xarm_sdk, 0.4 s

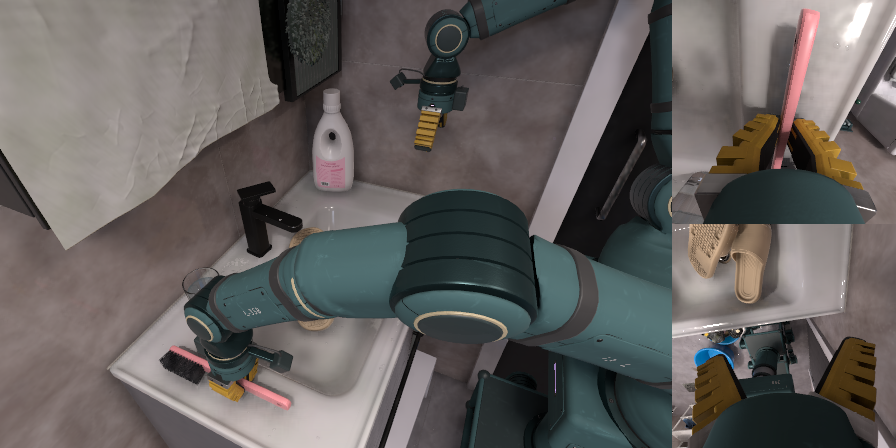R 490 -204 278, 0 0 -100, 0 -100 0, 87. L 656 306 29, 6 0 -100, 0 100 0, 7. Camera 363 525 613, 34 -71 -62, -91 -42 -2
right.set_servo_cartesian([490.1, -204.1, 277.8, -180.0, 0.0, 0.0])
right.set_gripper_position(848)
left.set_servo_cartesian([655.7, 306.1, 28.6, -179.7, 3.4, -179.7])
left.set_gripper_position(67)

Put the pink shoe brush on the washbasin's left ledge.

right.set_servo_cartesian([490.0, -204.2, 277.9, -180.0, 0.0, 0.0])
left.set_servo_cartesian([666.6, 313.5, 17.9, -179.9, 3.7, -179.7])
left.set_gripper_position(13)
